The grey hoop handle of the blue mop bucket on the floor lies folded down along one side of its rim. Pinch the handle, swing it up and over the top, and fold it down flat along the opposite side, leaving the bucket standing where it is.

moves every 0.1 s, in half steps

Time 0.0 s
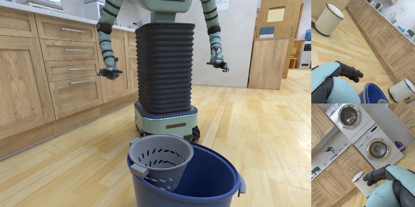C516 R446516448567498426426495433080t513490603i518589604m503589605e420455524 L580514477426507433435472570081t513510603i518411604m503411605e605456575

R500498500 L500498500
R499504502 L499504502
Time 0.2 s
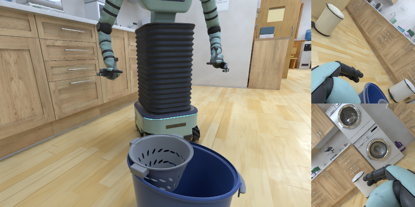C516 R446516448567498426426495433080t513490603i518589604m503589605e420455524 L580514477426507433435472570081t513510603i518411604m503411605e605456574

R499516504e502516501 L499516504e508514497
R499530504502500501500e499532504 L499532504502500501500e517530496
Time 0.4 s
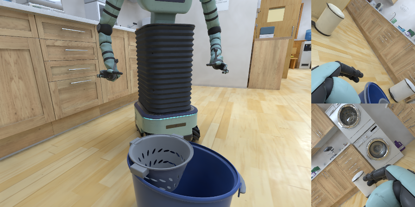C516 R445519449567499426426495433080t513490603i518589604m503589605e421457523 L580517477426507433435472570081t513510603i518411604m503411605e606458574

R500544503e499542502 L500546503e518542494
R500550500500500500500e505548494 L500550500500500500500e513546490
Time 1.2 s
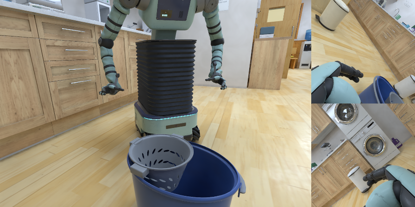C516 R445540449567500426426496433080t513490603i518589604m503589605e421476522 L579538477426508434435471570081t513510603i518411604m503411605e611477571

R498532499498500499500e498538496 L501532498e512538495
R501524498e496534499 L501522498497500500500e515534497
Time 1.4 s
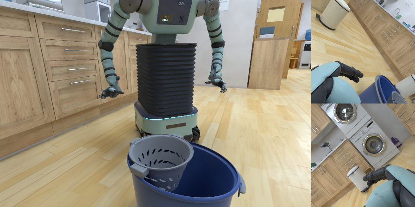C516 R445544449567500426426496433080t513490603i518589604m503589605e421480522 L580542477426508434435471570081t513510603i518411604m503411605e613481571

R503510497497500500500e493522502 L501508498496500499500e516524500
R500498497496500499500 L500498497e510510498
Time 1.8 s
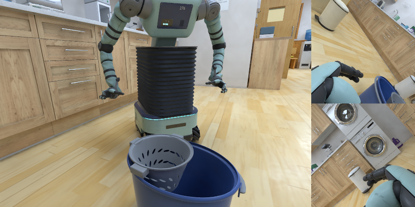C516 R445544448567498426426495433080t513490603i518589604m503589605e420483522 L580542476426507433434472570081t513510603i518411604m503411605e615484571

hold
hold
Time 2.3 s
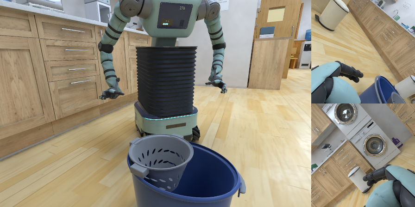C516 R445544448567498426426495433080t513490603i518589604m503588605e420483522 L580542477426507433434472570081t513510603i518411604m503411605e615484571

Ri496500500m501450470
Ri496500500m502461461
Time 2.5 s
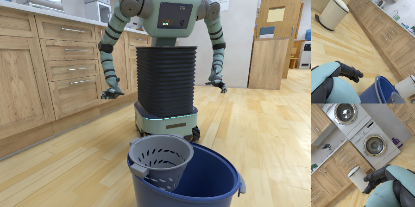C516 R445544448567498426426495433070t513490603i515589604m504556597e420483522 L580542477426507433434472570081t513510603i518411604m503411605e615484571

Rm502480469
Rm501495485
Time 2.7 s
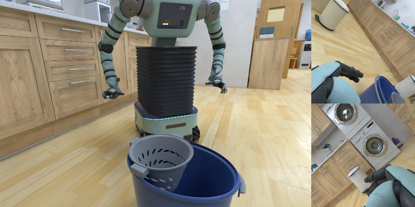C516 R445544448567498426426495433061t513490603i513588604m505538570e420483522 L580542477426507433434472570081t513510603i518411604m503411605e615484571

Rm500498494
Rm500500496
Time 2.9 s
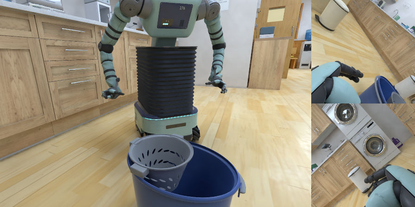C516 R445544448567498426426495433060t513489603i513588604m505537566e420483522 L580542477426507433434472570081t513510603i518411604m503411605e615484571

R502498501m500500497e491498489
Re472496465
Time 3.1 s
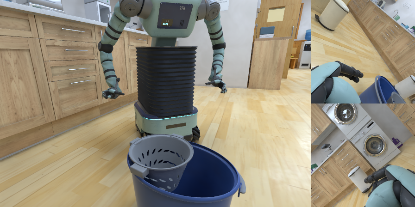C516 R446544448567498426426495433060t513489603i513588604m505537563e419483521 L580542477426507433434472570081t513510603i518411604m503411605e615484571

Re462494443
Re462494433
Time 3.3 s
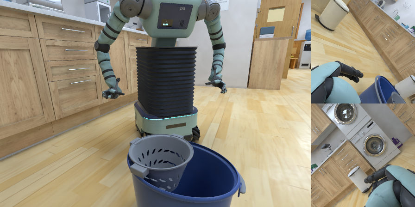C516 R446544448567498426426495433060t513489603i513588604m505537563e415482515 L580542476426507433434472570081t513510603i518411604m503411605e615484571

Re469496431
Re478498428
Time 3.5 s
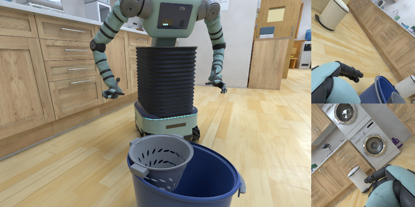C516 R446544448567498426426495433060t513489603i513588604m505537563e411482508 L580542477426507433434472570081t513510603i518411604m503411605e615484571

Re483500425
Re489502427
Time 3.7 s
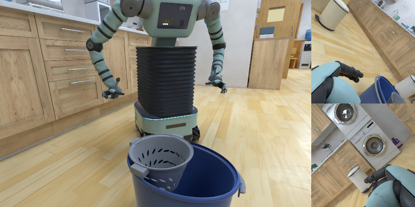C516 R446544448567498426426495433060t513489603i513588604m505537563e410482500 L580542477426507433434472570081t513510603i518411604m503411605e615484571

R505504491502502504500t500505501i500495501e497504442
R515514476507504514500t500510501i500489501e505508470
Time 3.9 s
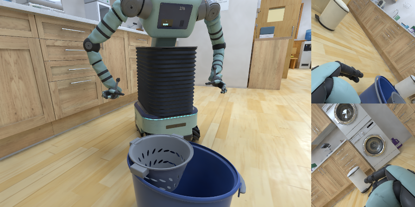C516 R446545448567500425425494434059t513490603i513586605m505537563e409482493 L580542476426507433434472570081t513510603i518411604m503411605e615484571

R527526460512508526500t500512501i500488501e511512481
R538536443516512537500t500513500i500491499
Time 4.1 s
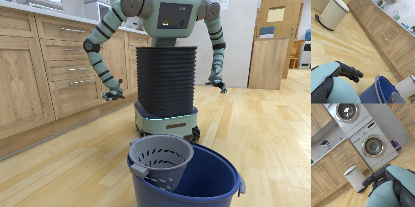C516 R449548443564509424424490436046t513498605i513577606m505537563e410483491 L580542477426507433434472570081t513510603i518411604m503411605e615484571

R547544433519514543500t500512500i500492499
R552548431522514545500t500512500i500490500
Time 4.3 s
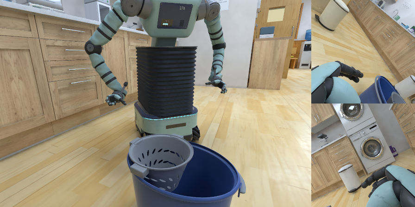C516 R454554435557524421423482439037t513505604i513573605m505537563e413487489 L580542477426507433434472570081t513510603i518411604m503411605e615484571

R555546434523514546500t500513500i500488500
R558546436525516548500t500502500i500497500
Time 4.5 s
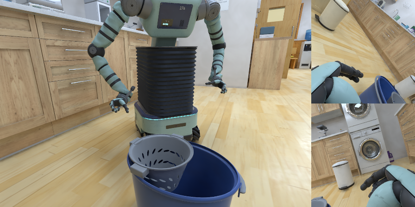C516 R459560428547540421424473441027t513512605i513566606m505537563e418491487 L580542476426507433434472570081t513510603i518411604m503411605e615484571

R562548440525516551500t501513498i501487498m500500498e568550477
R570548447525516551500t500499500i500496500m500500499e586554477
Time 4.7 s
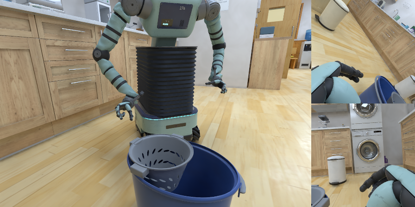C516 R466566421532555423426464443022t513515604i513563605m505537562e426497484 L580542477426507433434472570081t513510603i518411604m503411605e615484571

R578548456522518551500t500503500e609556481
R583546468518520553500t500504500i500496500e637552479
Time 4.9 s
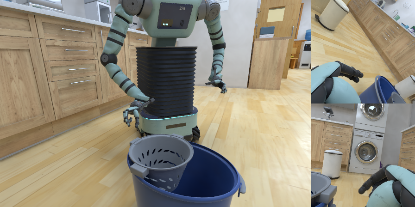C516 R474573415515566426430455445018t513517604i513559605m505537561e438503482 L580542476426507433434472570081t513510603i518411604m503411605e615484571

R579540479514516549500t501518496i502483495m500500498
R563530491510512538500t499500500i499500500m500500501
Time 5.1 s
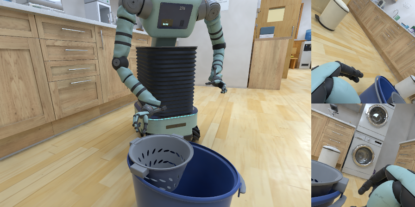C516 R480577413501570428434447447015t513519604i513557605m505537562e454507479 L580542477426507433434472570081t513510603i518411604m503411605e615484571

R539516497504508522500t499497501i499506501e579508476
R518504500502502510500t499492502e533500483
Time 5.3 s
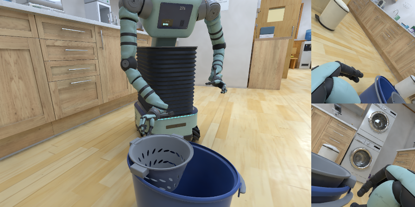C516 R487580412488571430440439448010t513523604i513555605m505537562e463508477 L580542477426507433435472570081t513510603i518411604m503411605e615484571

hold
R499496502 L499496502
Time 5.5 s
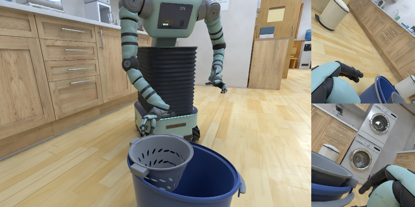C516 R487581412488571431441439448015t512520605i513559605m505537562e464508476 L580542477426507433434472570081t513510603i518411604m503411605e615484571

hold
hold
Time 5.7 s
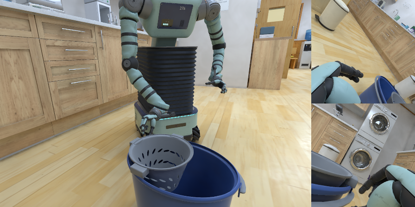C516 R487581412488571431441439447016t512519605i513559605m505537562e464508476 L580542477426507433434472570081t513510603i518411604m503411605e615484571

hold
R497494500
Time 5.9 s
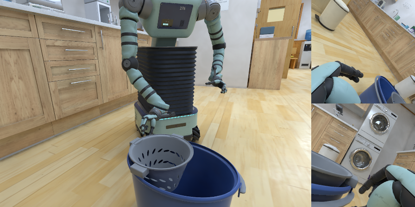C516 R487580412488571431441439447016t512519605i513560605m505537562e464508476 L580542477426507433434472570081t513510603i518411604m503411605e615484571

hold
R499496502
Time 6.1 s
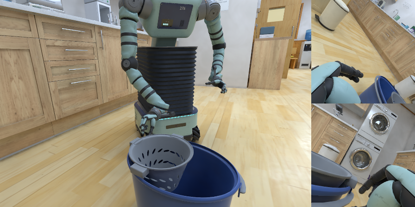C516 R487580413488571431441439447016t512519605i513560605m505537562e463508476 L580542477426507433435472570081t513510603i518411604m503411605e615484571

hold
hold
R504520493
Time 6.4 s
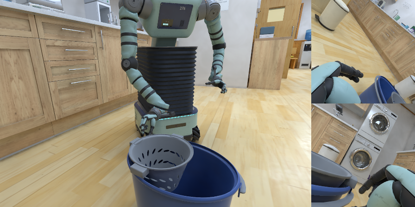C516 R487581412488571431441439447016t512519605i513560605m505537562e463508476 L580542477426507433434472570081t513510603i518411604m503411605e615484571

R507540482
R508528478
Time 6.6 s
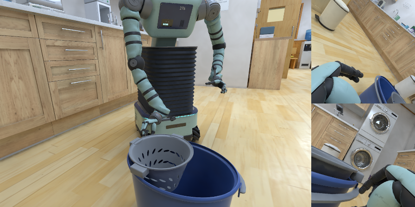C516 R488586410488571430441438448016t512519605i513560605m505537562e473508473 L580542477426507433434472570081t513510603i518411604m503411605e615484571

R508510478
R506502481
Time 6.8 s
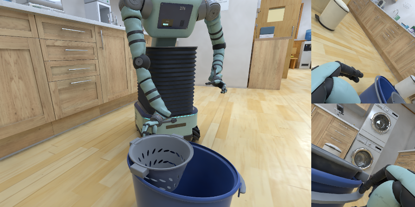C516 R489587408488571430441439448016t512519605i513560605m505537562e480506470 L580542477426507433435472570081t513510603i518411604m503411605e615484571

R505498488
hold
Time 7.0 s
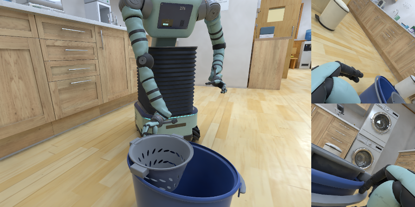C516 R489587406488571431441439448016t512519605i513559605m505537562e485505469 L580542477426507433434472570081t513510603i518411604m503411605e615484571

R500494500
hold
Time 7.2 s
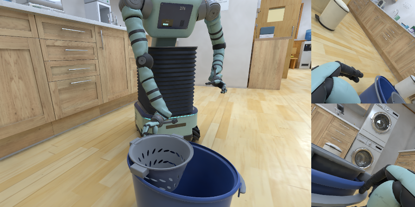C516 R490587406488571431441439447016t512519605i513559605m505537562e484505469 L580542477426507433434472570081t513510603i518411604m503411605e615484571

hold
Rt500504500i500497500
Rt500506500i500495500
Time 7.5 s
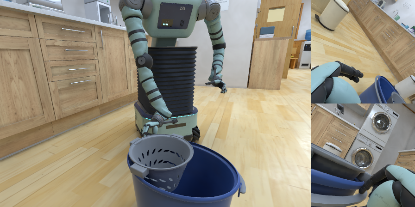C516 R490587406488571431441439447016t512519605i513559605m505537562e483505469 L580542477426507433434472570081t513510603i518411604m503411605e615484571

Ri500495500
Rt500505500i500494500
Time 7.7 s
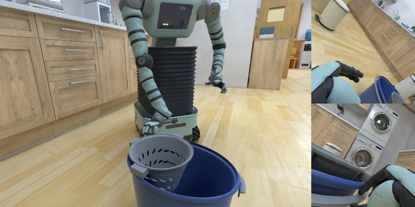C516 R490587406488571431441439447010t512523605i513556606m505537562e483505469 L580542477426507433434472570081t513510603i518411604m503411605e615484571

Rt500501500i500494500
Rt501501500i500498500
Rt501505498i501495498m500500499
Rt501508498i501493497m500500497
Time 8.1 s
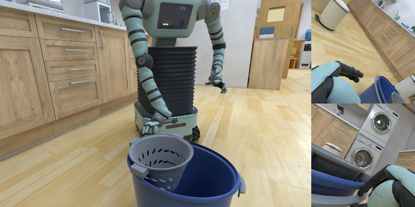C516 R490587406488571431441439448008t512525605i513554606m505537562e483505469 L580542477426507433434472570081t513510603i518411604m503411605e615484571

hold
Rt501508498i501492498m500500497
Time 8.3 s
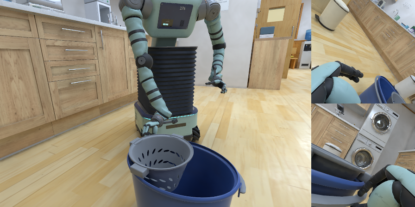C516 R490587406488571431441439448007t512525604i513553605m505537560e484505469 L580542477426507433435472570081t513510603i518411604m503411605e615484571

Rt501509498i501491498m500500497
Rt502510497
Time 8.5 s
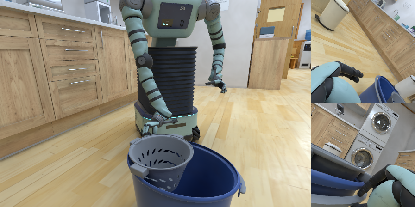C516 R490587406487571431441439448007t512525604i513553605m505537558e484505469 L580542477426507433435472570081t513510603i518411604m503411605e615484571

Rt502511497i502490497m500500497
R498496499
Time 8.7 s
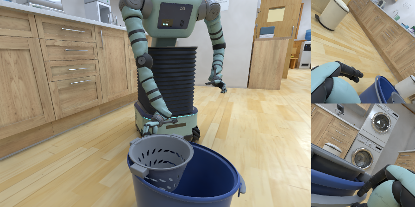C516 R490587406487571431441439448006t512526604i513553605m505537557e484505469 L580542477426507433435472570081t513510603i518411604m503411605e615484571

R498492496499498492500t502508498i501492498m500500497
R497484497499494486500t502507498i500494498
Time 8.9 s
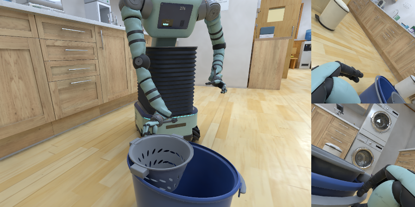C516 R490586406491571430439441447006t511526604i514552605m505537555e480506469 L580542477426507433435472570081t513510603i518411604m503411605e615484571

R493472499497490479500t502506498
R490464496496486470500t502505499i500496499e390502511
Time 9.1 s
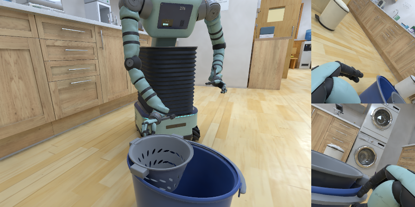C516 R489584406497571430437444446005t511526604i513550605m505537555e468508472 L580542477426507433435472570081t513510603i518411604m503411605e615484571

R487462491499486467500i500498499
R486466488502488467500
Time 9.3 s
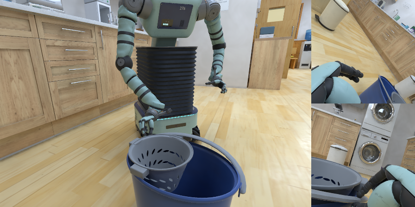C516 R488579405512571430433454442003t512528604i513549604m505537554e457507472 L580542477426507433435472570081t513510603i518411604m503411605e615484571

R485470487505490467500t501504499i500499500m500500501
R483472486507490467500
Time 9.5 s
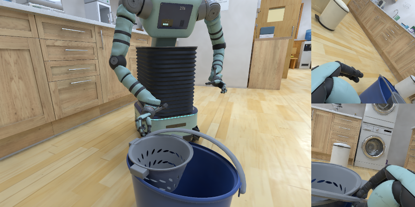C516 R487577404520570432430461439002t512528604i513549604m505537554e448505473 L580542477426507433435472570081t513510603i518411604m503411605e615484571

R483476483509492468500
R482478482510492467500i500498500m500500501
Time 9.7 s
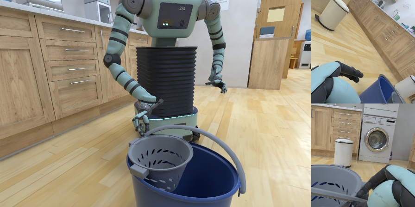C516 R486574401533569436428475435002t512529604i513549605m506537555e442503472 L580542477426507433435472570081t513510603i518411604m503411605e615484571

R483480480510494467500
R483484480512496468500
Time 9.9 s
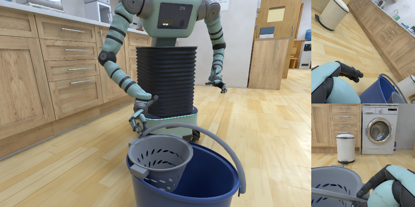C516 R484572399543567440427487433001t512529604i513549605m506537556e436500471 L580542477426507433435472570081t513510603i518411604m503411605e615484571

R481486479515496468500e458472475
R481488479515496471500i500498499e463472473
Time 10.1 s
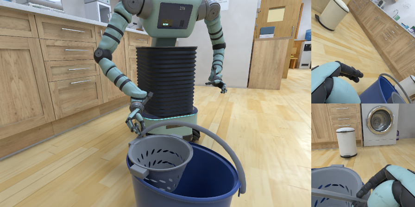C516 R483571397552565444427500432001t512529604i513548605m506537556e431497468 L580542477426507433434472570081t513510603i518411604m503411605e615484571

R486492485511498478500e476480482
R491494489507498485500
